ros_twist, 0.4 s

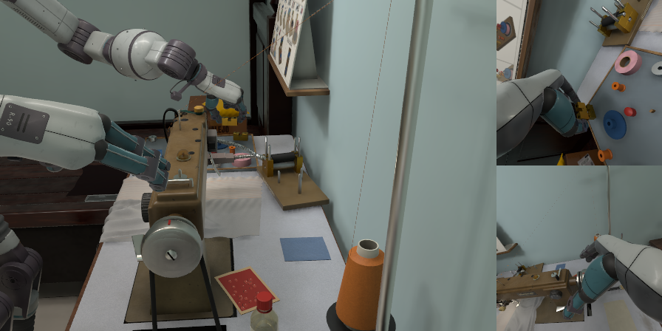R 552 -452 306, 12 70 -71, 98 -18 0, 119, tips 21 -14 152, 30 130 154, 6 130 155. L 652 363 93, 7 51 -86, -100 5 -5, 24, tips 21 -27 153, 22 -88 155, 9 -56 79. Base. Camera 750 -984 547, -3 91 -41, 100 3 -2

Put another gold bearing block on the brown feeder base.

right_twist: {linear: {x: 0.000, y: 0.000, z: 0.000}, angular: {x: 0.00, y: 0.00, z: 0.00}}
right_gripper: {position: 0.119}
right_thumb: {thumb_x: 0.000, thumb_y: 0.000, thumb_z: 0.000}
right_index: {index_x: 0.000, index_y: 0.000, index_z: 0.000}
right_middle: {middle_x: 0.000, middle_y: 0.000, middle_z: 0.000}
left_twist: {linear: {x: 0.091, y: -0.228, z: 0.094}, angular: {x: 0.01, y: 0.00, z: -1.27}}
left_gripper: {position: 0.009}
left_thumb: {thumb_x: 0.000, thumb_y: -0.008, thumb_z: -0.003}
left_index: {index_x: 0.001, index_y: 0.009, index_z: -0.005}
left_middle: {middle_x: 0.000, middle_y: 0.000, middle_z: 0.000}
cmd_vel: {linear: {x: 0.000, y: 0.000}, angular: {z: 0.000}}
